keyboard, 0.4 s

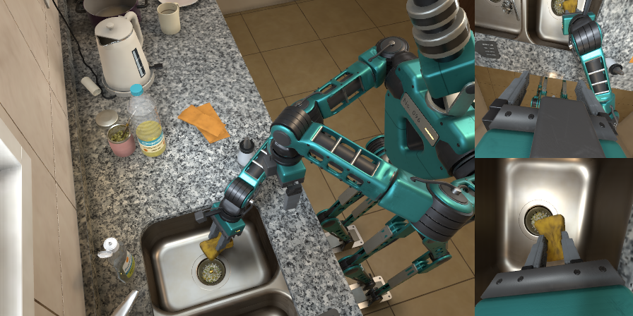R -66 1089 476, -30 93 -20, -54 1 84, 31. L 94 793 479, 0 100 0, -29 0 96, 94. Camera 1929, -1 82 57, 100 1 0

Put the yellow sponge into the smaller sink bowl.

R> d4 f40 x2
